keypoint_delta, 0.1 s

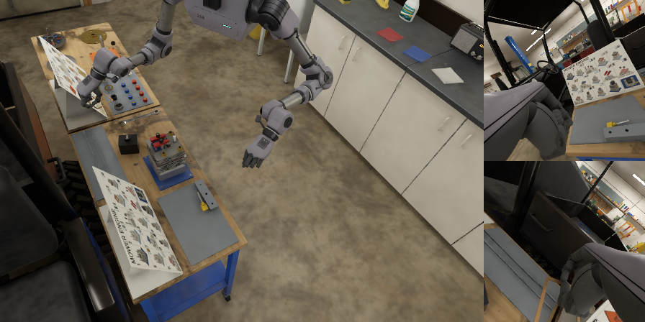R -565 1055 1093, -6 100 -3, -75 -6 -65, 0, tips 15 39 108, 21 53 109, 5 45 65, -12 42 57, -28 39 52. L 105 1011 776, -28 94 -22, 52 34 78, 0, tips 21 -44 80, 20 -47 125, 5 -44 74, -11 -40 66, -27 -37 60. Base. Camera 1256, 7 78 62, 100 -9 0

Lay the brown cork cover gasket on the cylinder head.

R500476505508500501497500500t501504498i500496498m500500500r500499501l500499501 Lt500499500i500500500m500500500r500500500l500500500 B500500500
